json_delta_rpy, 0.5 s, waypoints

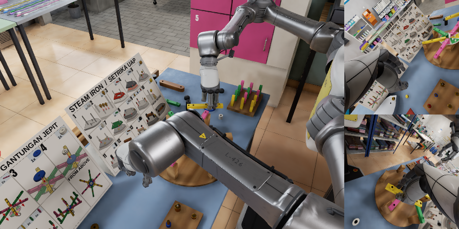R 473 80 156, -2 2 -100, -43 90 3, 10, tips 16 34 134, 26 60 136, 7 61 135, -11 47 60. L 484 533 244, 0 0 -100, -92 40 0, 32, tips 15 -27 134, 25 -75 135, 7 -75 135, -11 -44 71. Base. Camera 205 849 804, 38 -65 -66, -87 -48 -2

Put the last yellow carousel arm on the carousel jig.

{"right": {"position": {"x": -64.8, "y": 67.7, "z": -7.9}, "rotation": {"roll": 0.4, "pitch": 0.1, "yaw": 0.7}, "grip": 0.00, "thumb": {"thumb_x": 2.8, "thumb_y": 29.0, "thumb_z": -11.0}, "index": {"index_x": -3.2, "index_y": -15.3, "index_z": -6.2}, "middle": {"middle_x": -1.0, "middle_y": -12.2, "middle_z": -6.0}, "ring": {"ring_x": 0.0, "ring_y": 0.1, "ring_z": 0.0}}, "left": {"position": {"x": -0.2, "y": 0.2, "z": -0.3}, "rotation": {"roll": 0.0, "pitch": -0.1, "yaw": 0.0}, "thumb": {"thumb_x": -0.2, "thumb_y": 0.8, "thumb_z": 0.0}, "index": {"index_x": 0.0, "index_y": 0.8, "index_z": 0.0}, "middle": {"middle_x": 0.0, "middle_y": -0.4, "middle_z": 0.0}, "ring": {"ring_x": 0.0, "ring_y": 0.0, "ring_z": 0.1}}}
